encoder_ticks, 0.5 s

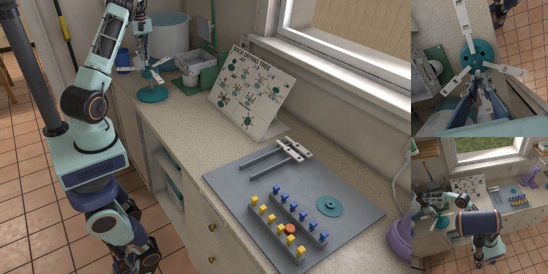R joints -33 45 35 66 -25 76 -22, 405 478 204, 0 0 -100, -100 3 0, 13. Torso joints 430. Base. Camera -38 -853 793, 40 67 -63, 86 -52 0
1673,2564,2452,2797,1759,2914,1792,13,430,0,0,2048

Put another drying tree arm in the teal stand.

1674,2565,2451,2801,1759,2908,1792,0,430,0,0,2048
